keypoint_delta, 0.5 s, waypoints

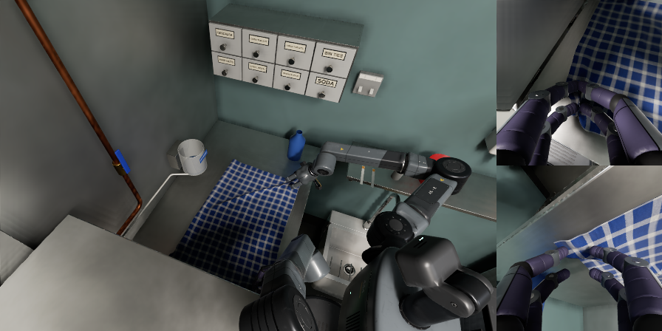R 254 1043 772, -29 88 36, -78 0 -63, 35, tips 22 -27 176, 22 27 176, -22 27 176, -22 -27 176. L 61 1039 261, -61 79 -2, -2 1 100, 0, tips 22 5 177, 22 -7 178, -22 -9 176, -22 10 177. Camera 1078, 1 77 64, 100 -1 0

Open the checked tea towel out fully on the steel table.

R501507500503500503496500497t500500500i500502500m500500500r500499500 L500499500500501505500501496t500474485i500539476m500535479r500462478
